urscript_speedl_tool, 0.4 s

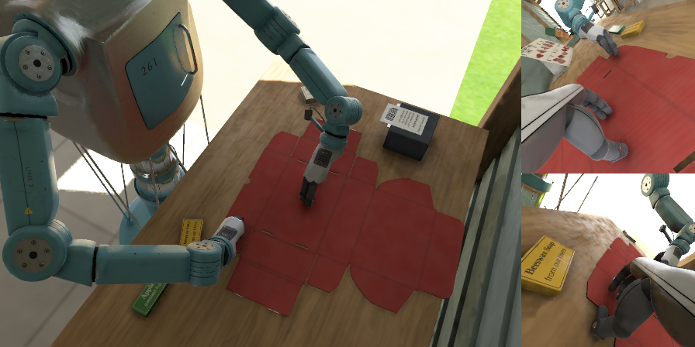R -70 909 441, 6 99 13, 41 -15 90, 19, tips 17 22 107, 17 69 107, 6 44 74. L 131 892 589, 0 100 0, 44 0 90, 57, tips 15 -11 124, 21 -83 125, 4 -84 125. Base. Camera 1689, 0 81 58, 100 0 0

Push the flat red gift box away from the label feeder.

speedl(in_tool([-0.002, 0.004, -0.015, 0.00, 0.00, 0.00]), a=5) # right
rq_move(212) # right
set_thumb([0.000, 0.003, -0.001]) # right
set_index([0.000, 0.000, 0.000]) # right
set_middle([0.000, 0.000, 0.000]) # right
speedl(in_tool([0.000, 0.000, 0.000, 0.00, 0.00, 0.00]), a=5) # left
rq_move(99) # left
set_thumb([0.000, 0.000, 0.000]) # left
set_index([0.000, 0.000, 0.000]) # left
set_middle([0.000, 0.000, 0.000]) # left
set_base([0.000, 0.000, 0.000])
